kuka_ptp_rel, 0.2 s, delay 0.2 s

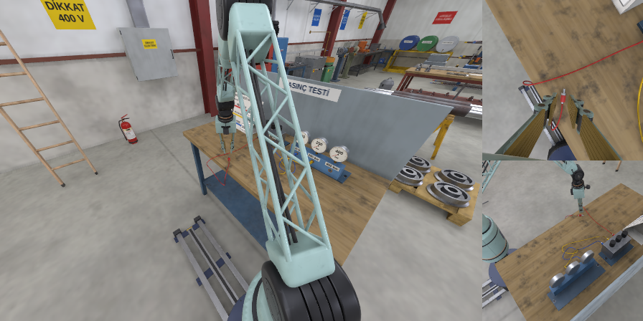R joints 25 42 98 -3 33 16, 792 -360 92, 10 -8 -99, -61 -79 0, 30. Torso joints 155. Base. Camera 46 154 716, 60 -50 -62, -65 -76 0

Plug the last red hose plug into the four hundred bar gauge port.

PTP_REL {A1 0.00, A2 0.25, A3 0.34, A4 -0.05, A5 -0.59, A6 0.05}
